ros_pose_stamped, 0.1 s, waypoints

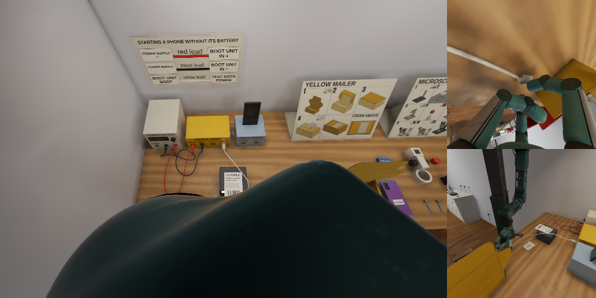R -57 -385 15, -23 -51 -83, -33 -76 55, 28, tips 0 28 103, 16 9 137, -16 9 137. Base. Head -42 62. Camera 78 -43 848, 35 -31 -88, -67 -74 0
pose: {position: {x: -0.0570, y: -0.3846, z: 0.0148}, orientation: {x: 0.937, y: -0.197, z: -0.061, w: 0.283}}
gripper: {position: 0.0277}
thumb: {thumb_x: 0.0000, thumb_y: 0.0285, thumb_z: 0.1031}
index: {index_x: 0.0164, index_y: 0.0095, index_z: 0.1365}
middle: {middle_x: -0.0164, middle_y: 0.0095, middle_z: 0.1366}
base: {forward: 0.0000, left: 0.0000, turn_left: 0.000}
head: {pan: -0.732, tilt: 1.081}

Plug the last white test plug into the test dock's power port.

pose: {position: {x: -0.0623, y: -0.3834, z: 0.0100}, orientation: {x: 0.937, y: -0.193, z: -0.060, w: 0.284}}
gripper: {position: 0.0281}
thumb: {thumb_x: 0.0000, thumb_y: 0.0295, thumb_z: 0.1056}
index: {index_x: 0.0165, index_y: 0.0098, index_z: 0.1367}
middle: {middle_x: -0.0165, middle_y: 0.0098, middle_z: 0.1367}
base: {forward: 0.0002, left: 0.0000, turn_left: 0.000}
head: {pan: -0.729, tilt: 1.081}
